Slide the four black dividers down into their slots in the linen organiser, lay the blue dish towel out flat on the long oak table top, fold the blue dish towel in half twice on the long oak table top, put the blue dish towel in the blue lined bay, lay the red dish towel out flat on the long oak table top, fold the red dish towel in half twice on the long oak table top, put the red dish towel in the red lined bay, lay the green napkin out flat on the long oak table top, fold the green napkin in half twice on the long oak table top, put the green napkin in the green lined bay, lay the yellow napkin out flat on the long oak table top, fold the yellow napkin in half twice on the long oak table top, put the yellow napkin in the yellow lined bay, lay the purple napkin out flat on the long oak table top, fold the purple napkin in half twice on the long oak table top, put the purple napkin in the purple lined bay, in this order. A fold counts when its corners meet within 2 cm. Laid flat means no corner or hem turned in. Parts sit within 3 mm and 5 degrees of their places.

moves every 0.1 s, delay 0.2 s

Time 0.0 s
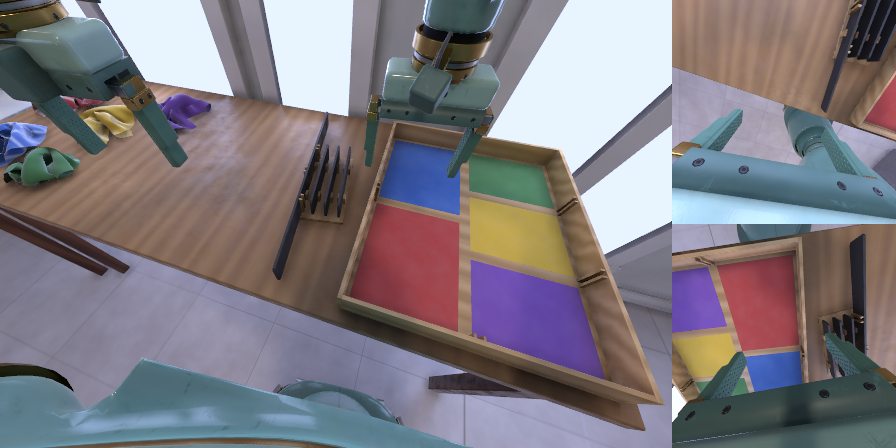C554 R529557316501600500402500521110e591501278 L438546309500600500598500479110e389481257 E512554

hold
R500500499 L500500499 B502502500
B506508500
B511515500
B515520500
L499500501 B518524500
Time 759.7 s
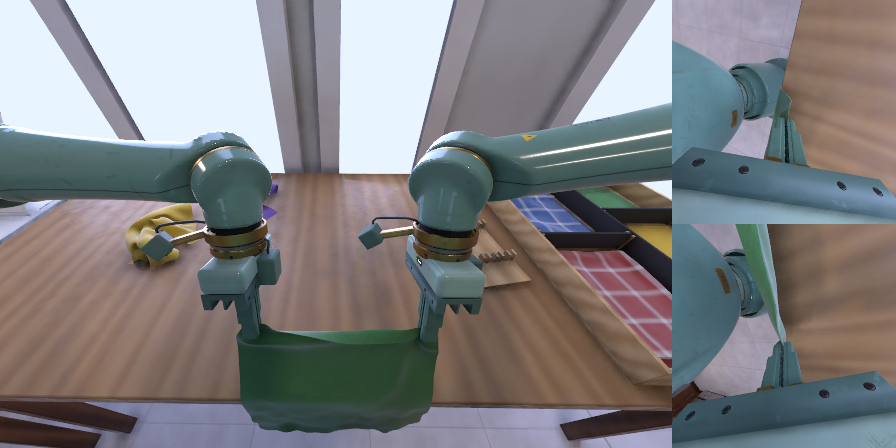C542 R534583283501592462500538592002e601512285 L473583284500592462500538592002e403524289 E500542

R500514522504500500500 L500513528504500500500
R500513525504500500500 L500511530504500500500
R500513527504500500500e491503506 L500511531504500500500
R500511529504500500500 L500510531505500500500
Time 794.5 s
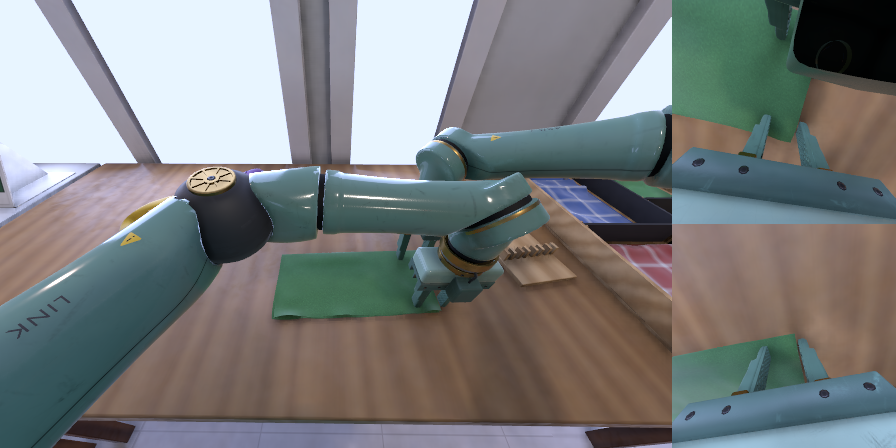C542 R542595328495600494600506504040e598518287 L544595302495600505600505506037e475536292 E500542

L499502500500500501497
R498502499499499501497
L499502500500500501497
R498502499500500501497
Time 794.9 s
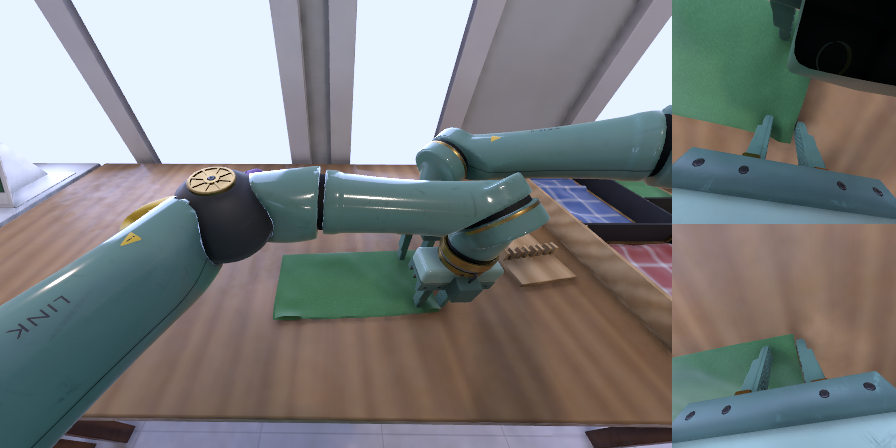C542 R543595328495600495600505504035e598518287 L544595302495600505600505506031e475536292 E500542

L499502500500500500497
R498502500499500501497
hold
R499502500500499501497
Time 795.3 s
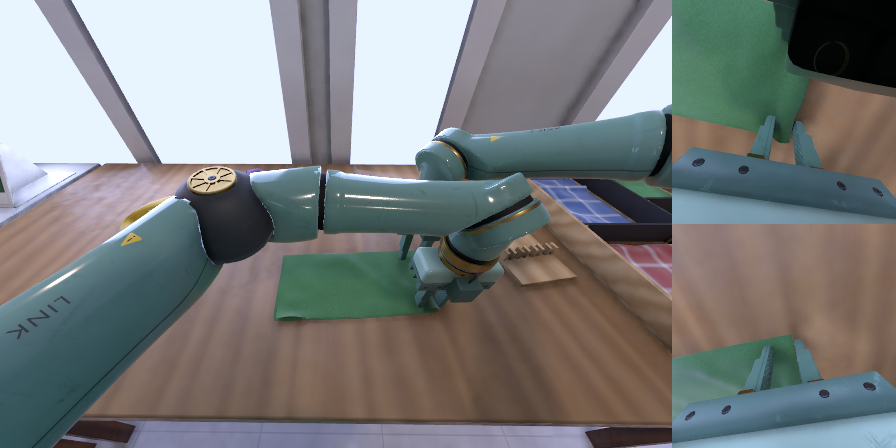C542 R542595328495600495600505504030e598518287 L544595302494600505600505506026e475536292 E500542

hold
R499502499500500501500
L499502500500500501504
hold
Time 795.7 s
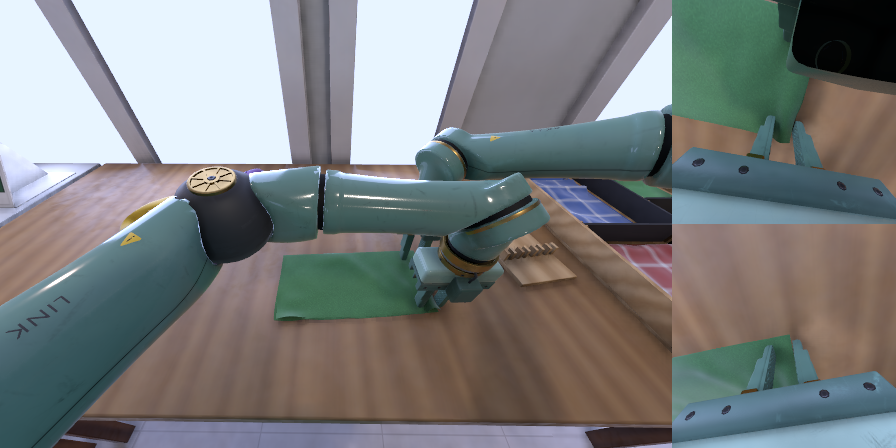C542 R542595328495600494600505505025e598518287 L544595302494600505600505506026e475536292 E500542

hold
R499502500499500501505
L499502500500500500504
R499502500500500501497 L500503500500500500497
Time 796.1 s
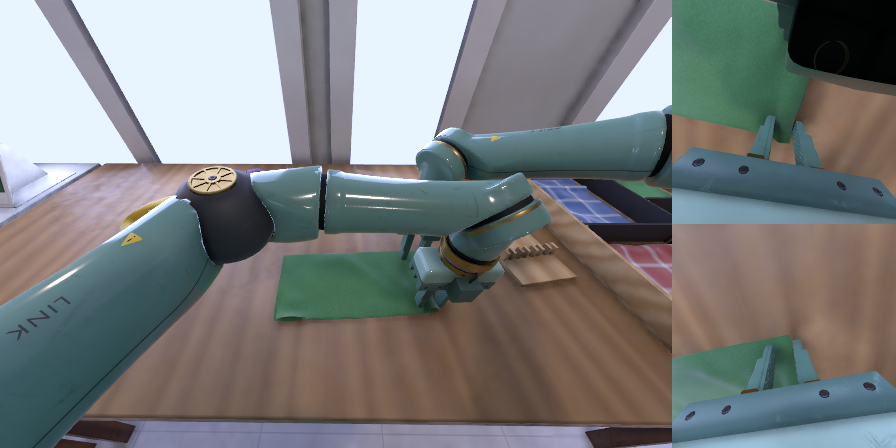C542 R542595328495600495600505504025e598518287 L544595302494600505600506506026e475536292 E500542

hold
hold
R500502499500499500497 L500502500500500500496
hold
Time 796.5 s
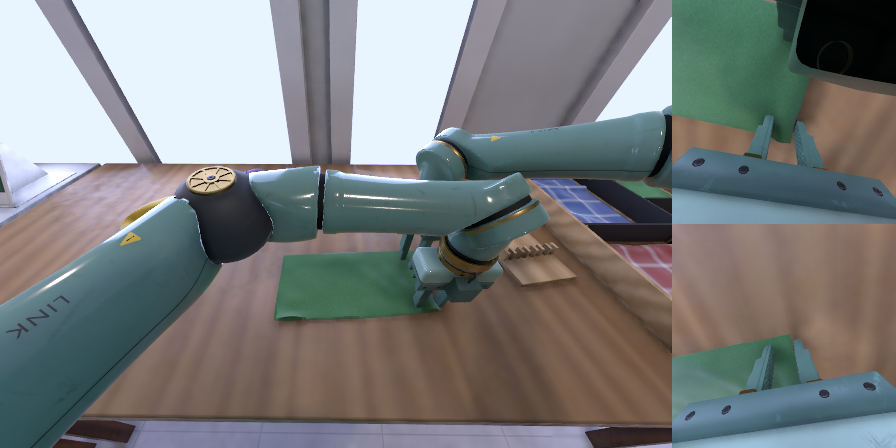C542 R542595328494600495600506504028e599518287 L543595302494600505600506506030e475536292 E500542

hold
R499502500499500502500 L499502500500500501500
L499502500500500502500
R499503500500500503500 L499502500500500503500
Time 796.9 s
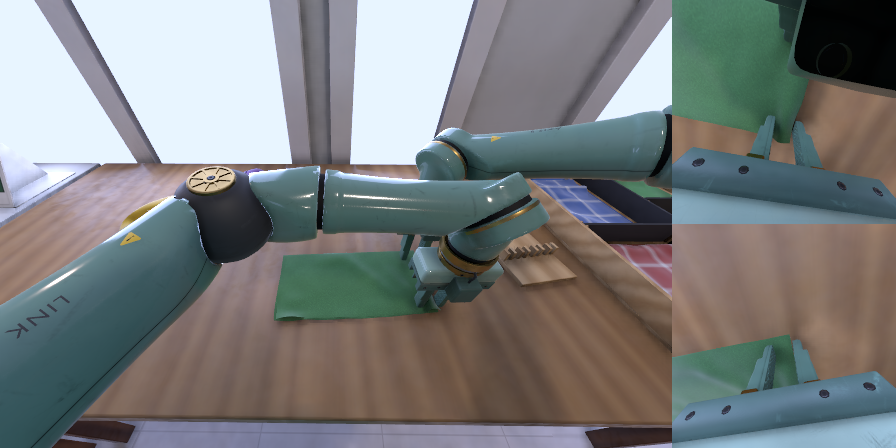C542 R542595328495600495600505505025e599518287 L544595302494600505600505506026e475536292 E500542

R499503500500500503505 L499502500500500503504
R499503500499500503500 L499503500500500503500
L500503500500500502500
R500503500500500502497 L500503500500500502497
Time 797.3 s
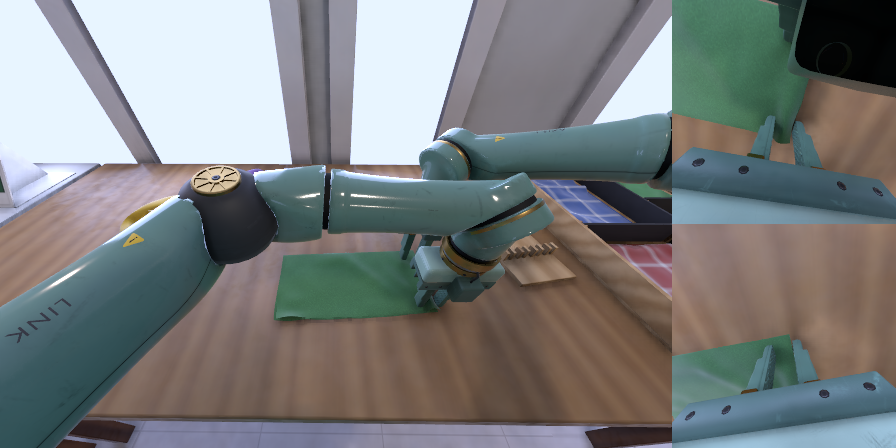C542 R542595328492600495600508505026e600519287 L543595302491600505599508506027e476535291 E500542

hold
hold
R499503500499500501500
hold
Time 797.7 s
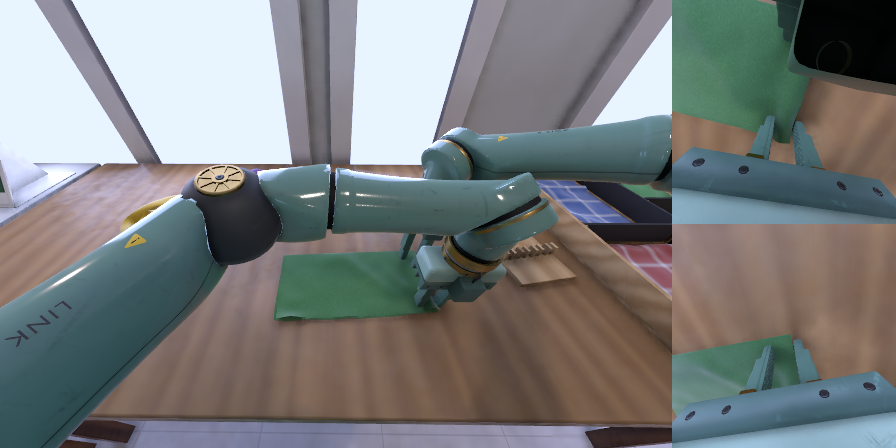C542 R542595328490599495599510504028e600519287 L543595302490599505599510506026e477534291 E500542

hold
R499503500500500501497 L500503500500500501497
R499503500500500501508
R498503500500499501497
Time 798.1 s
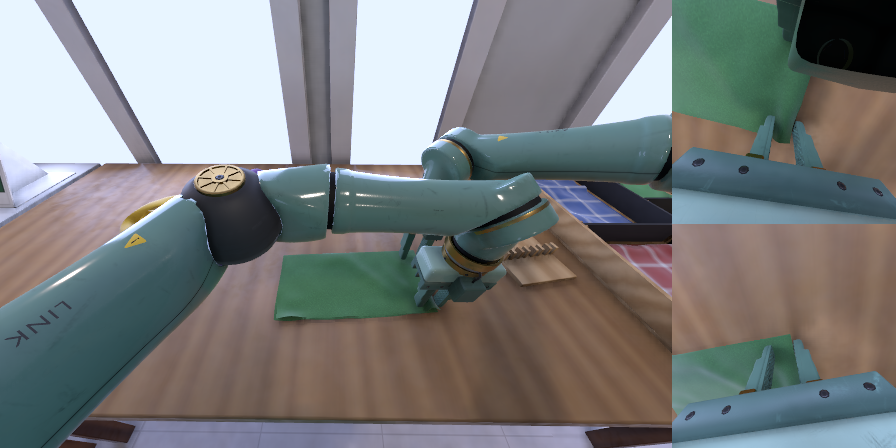C542 R542595328490599494599510504028e600519287 L543595302490599505599510506026e477534291 E500542

L499503500500500500497
R499503499499500501497
L498503500500500501497
R499503499500500501497
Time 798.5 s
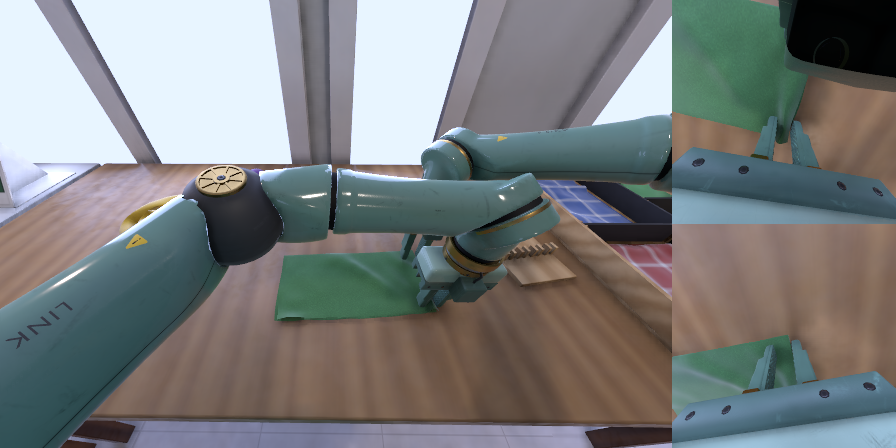C542 R542595328491599495599510504023e600519287 L544595302490599505599510506020e478534291 E500542

L499503500500500501497
R498503499499500501497
L498503500500500500497
R498503500499499501497
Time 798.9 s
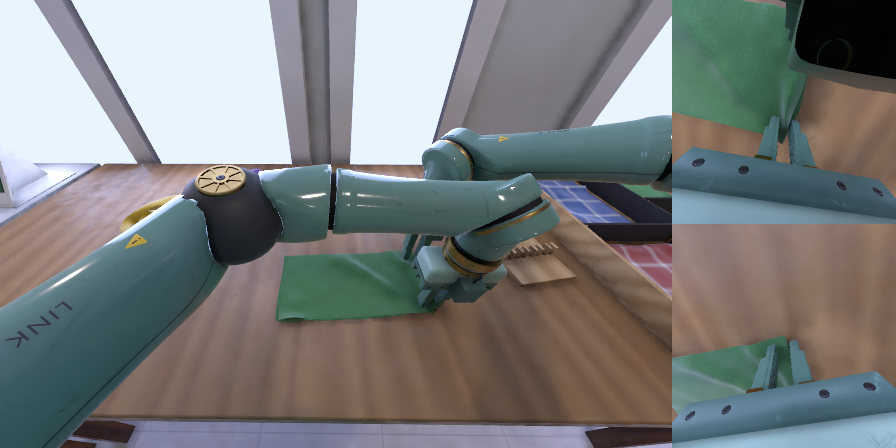C542 R542595328490599495599510504018e601519287 L544595302490599505599510506015e478534291 E500542

L499503500500500501497
R498503500500500501497
L499502500499500500497
hold
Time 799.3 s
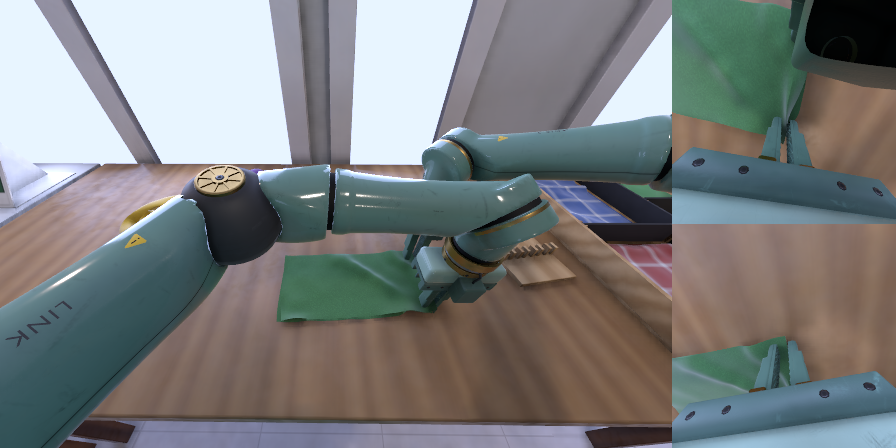C542 R543595328490599494599510504013e600519287 L543595302490599505599510506009e478534291 E500542

L499503501500500500497
hold
hold
L499503501500500500508
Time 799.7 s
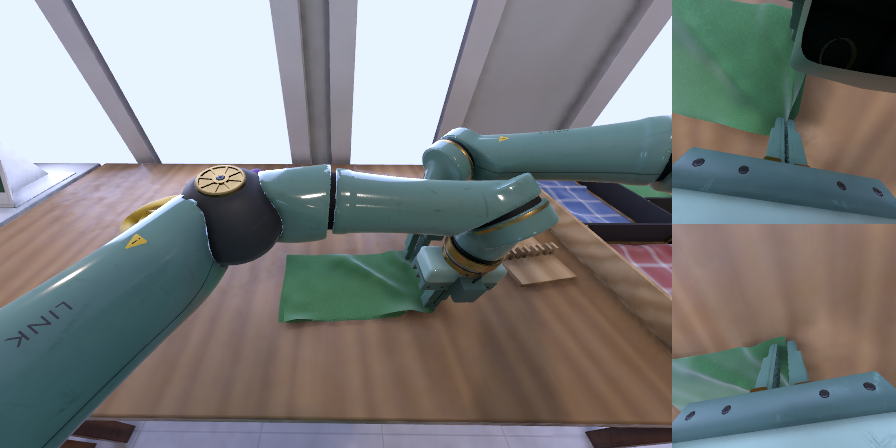C542 R543595328490599494599510504012e601519287 L543595302490599504599510506002e478535291 E500542

hold
hold
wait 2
R498503499500499501494 L499503501500500501490
R498503499500499501494
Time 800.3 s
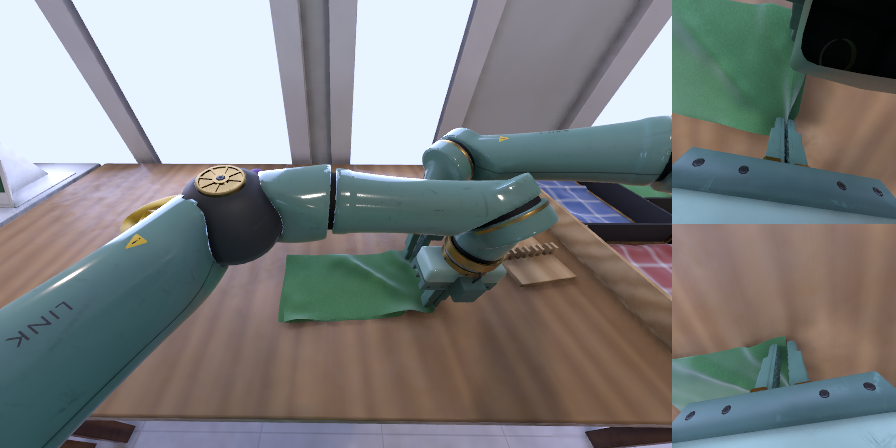C542 R542595328490599494599510504012e601519287 L543595302490599504599510506002e478535291 E500542

R499504499499500500500
hold
hold
hold
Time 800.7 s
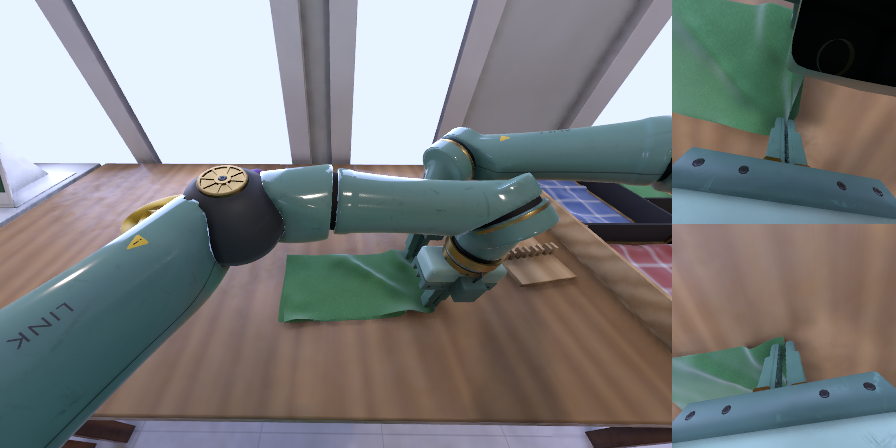C542 R542595328489599495599511504008e601519286 L543595302489599504599511506002e478534291 E500542

hold
R500504500499500498500 L499503501501500498500
R500504500500500497500 L500503501501500497500
R500504500500500495500 L500503501500500495500
R502504500500499493500 L501502501500500493500
R505504499500499494500 L504502501500500494500
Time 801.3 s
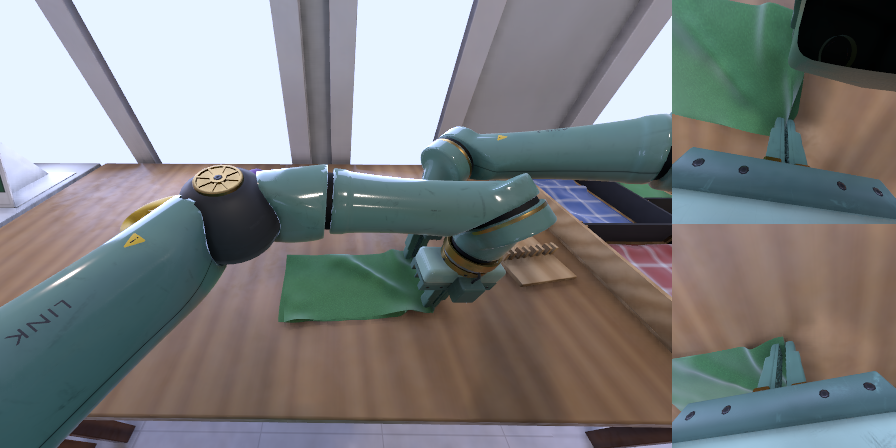C542 R542595328491599495599509504007e600519287 L544595302491600505599508506002e477535291 E500542

R508504499499500496500 L507502500500500497500
R510503499 L508501500
R508501499500500498500 L507499500501500499500
R505501499500500498500 L504498500
